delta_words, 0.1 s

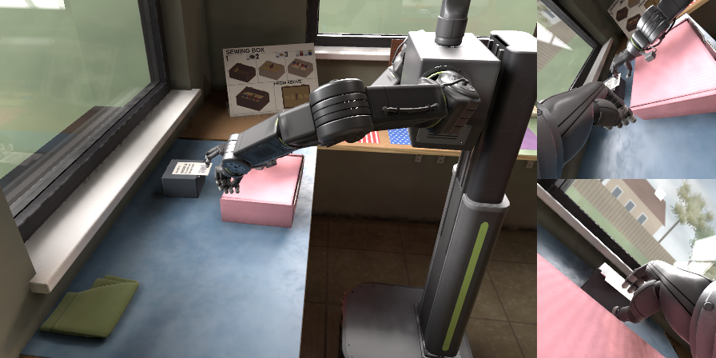R -180 676 1166, -61 79 4, -79 -61 5, 34, tips 13 16 104, 18 63 105, 3 63 105, -11 63 102, -23 65 92. L -94 606 931, -3 100 8, 34 9 -94, 0, tips 11 -56 95, 17 -34 102, 3 -39 102, -10 -42 102, -23 -44 91. Base. Camera 753, -1 52 85, 100 1 0

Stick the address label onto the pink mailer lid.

R left 11 up 3 near 1t500500500i500500500m500500500r500500500l500500500 L right 0t506486490i498512493m501503498r500500500l500500500 B500500500
